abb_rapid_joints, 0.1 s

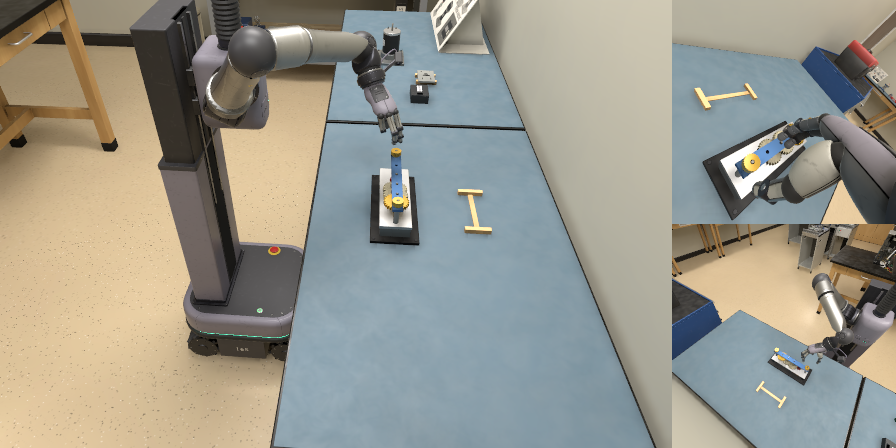R joints 155 40 40 119 93 86 -48, 463 -192 154, 20 7 -98, 36 -93 0, 55, tips 13 6 105, 20 73 106, 5 73 106, -9 34 55. Torso joints 675. Base. Camera 412 -1222 770, -6 75 -66, 100 8 0
MoveAbsJ [154.6,40.3,40.1,119.2,93.4,85.6,-48.3], vmax, fine, tool0;
g_MoveTo 55.2;
Set_thumb [12.7,5.6,104.8];
Set_index [20.1,73.4,105.7];
Set_middle [5.1,73.4,105.7];
Set_ring [-8.5,34.1,55.3];
Set_torso [675.0];
Set_base [0.0,0.0,0.0];

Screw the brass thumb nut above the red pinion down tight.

MoveAbsJ [159.6,47.7,42.9,127.3,88.1,87.9,-38.6], vmax, fine, tool0;
g_MoveTo 60.0;
Set_thumb [13.1,2.6,104.6];
Set_index [20.0,75.5,105.8];
Set_middle [5.0,75.7,105.7];
Set_ring [-8.6,34.1,55.4];
Set_base [0.1,0.1,0.0];
